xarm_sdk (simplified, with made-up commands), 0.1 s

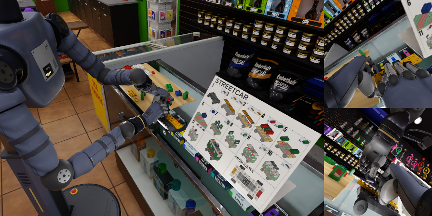R 554 87 63, 71 49 -50, 41 28 87, 0, tips 21 44 80, 18 46 124, 6 43 74, -10 40 66, -22 39 60. L 538 121 51, 7 -9 -99, -85 -53 -1, 23, tips 17 -20 107, 17 -73 108, 6 -43 74, -10 -41 66, -22 -39 59. Base. Camera 511 -748 674, 2 82 -58, 100 -3 0
right.set_servo_cartesian([553.7, 87.1, 63.2, 120.1, -0.2, 124.4])
right.set_gripper_position(0)
right.move_thumb(20.9, 44.0, 80.2)
right.move_index(17.5, 45.8, 123.8)
right.move_middle(5.7, 43.2, 74.5)
right.move_ring(-10.2, 40.0, 65.9)
right.move_little(-22.4, 39.1, 59.8)
left.set_servo_cartesian([538.4, 120.9, 50.9, -179.7, -6.6, -57.8])
left.set_gripper_position(205)
left.move_thumb(16.8, -20.2, 106.7)
left.move_index(16.8, -73.3, 107.7)
left.move_middle(6.3, -43.5, 73.9)
left.move_ring(-9.5, -40.6, 66.4)
left.move_little(-21.7, -39.1, 59.1)
base.move(0.0, 0.0, 0.0)

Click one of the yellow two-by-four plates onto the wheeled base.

right.set_servo_cartesian([543.8, 81.9, 70.1, 120.1, -0.2, 124.5])
right.move_thumb(21.1, 44.7, 79.9)
right.move_index(17.5, 47.4, 124.4)
right.move_middle(5.7, 43.2, 74.4)
right.move_ring(-10.2, 40.1, 65.6)
right.move_little(-22.3, 39.1, 59.8)
left.set_servo_cartesian([538.5, 120.9, 50.8, -179.7, -6.6, -57.8])
left.move_thumb(16.5, -20.3, 106.7)
left.move_index(16.8, -73.7, 108.1)
left.move_ring(-9.5, -40.7, 66.5)
left.move_little(-21.5, -39.1, 59.2)
base.move(0.1, 0.0, 0.0)
